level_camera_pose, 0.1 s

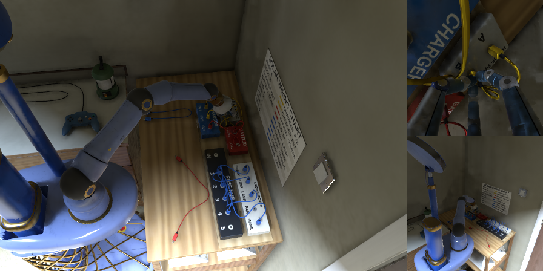R 176 1242 980, 44 86 27, 80 -51 31, 4, tips 0 -6 142, 12 2 145, -12 3 146. Base. Camera 2098, 3 83 56, 100 -4 0
R544810495544586527580449531004t500500500i500500500m500500500 B500500500

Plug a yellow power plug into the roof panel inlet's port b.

R544813495543586527581450531000t500507496i478492487m522491487
